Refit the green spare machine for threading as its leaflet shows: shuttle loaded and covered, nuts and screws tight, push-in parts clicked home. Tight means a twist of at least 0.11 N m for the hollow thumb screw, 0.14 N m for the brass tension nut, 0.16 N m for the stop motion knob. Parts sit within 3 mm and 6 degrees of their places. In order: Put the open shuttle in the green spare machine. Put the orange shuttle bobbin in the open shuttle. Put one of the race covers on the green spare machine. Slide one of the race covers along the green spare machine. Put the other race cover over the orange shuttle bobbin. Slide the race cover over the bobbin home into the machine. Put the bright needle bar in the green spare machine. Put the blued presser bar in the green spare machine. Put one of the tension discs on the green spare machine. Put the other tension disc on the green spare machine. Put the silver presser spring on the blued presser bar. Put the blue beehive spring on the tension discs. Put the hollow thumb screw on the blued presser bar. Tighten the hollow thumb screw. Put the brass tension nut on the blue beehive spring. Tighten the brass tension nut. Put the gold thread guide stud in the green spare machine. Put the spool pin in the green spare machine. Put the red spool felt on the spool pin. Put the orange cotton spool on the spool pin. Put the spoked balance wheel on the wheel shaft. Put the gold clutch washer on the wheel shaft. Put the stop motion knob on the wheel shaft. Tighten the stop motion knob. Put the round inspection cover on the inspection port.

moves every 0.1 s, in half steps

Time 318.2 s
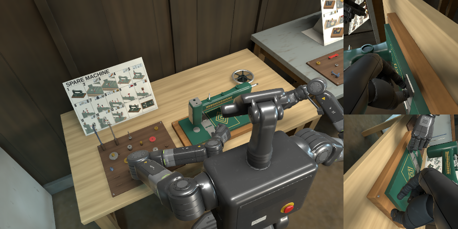C548 R601734455479586546409499459010t515529624i515564625m506543575r490540566l478539559e665725387 L530747435465557574409500458000t515462624i516444626m507456574r490460566l479461559e447723381

L496498504t500501500
hold
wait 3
L498500500
L498500502
L496500504t501499500
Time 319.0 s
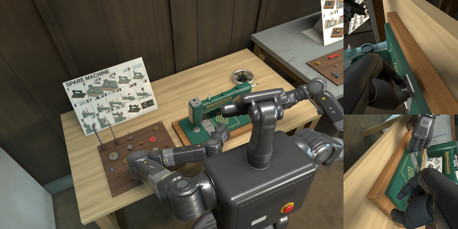C548 R601734455479586546409499459010t515529624i515564625m506543575r490540566l478539559e665725387 L530747436465557574409500458000t515463624i516444625m507456574r490460566l479461559e446723381

hold
L496500504
hold
L496498504
hold
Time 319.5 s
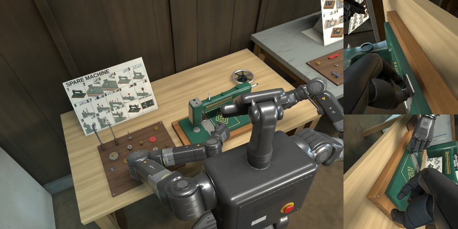C548 R601734455479586546409499459010t515529624i515564625m506543575r490540566l478539559e665725387 L529747437465557574409500458000t515462624i516444625m507456574r490460566l479461559e446723381

L496498504
L496500502
L496500502t500501500
L498500502
L498498504t499501500
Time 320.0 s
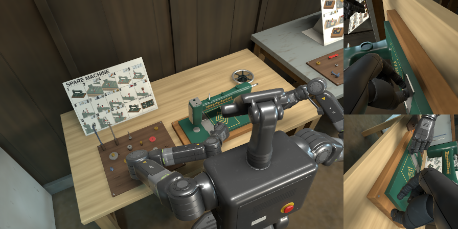C548 R601734455479586546409499459010t515529624i515564625m506543575r490540566l478539559e665725387 L529747438465557574409500458000t515462624i516444625m507456574r490460566l479461559e446723381

hold
L496500504
hold
L496500502
L496500502
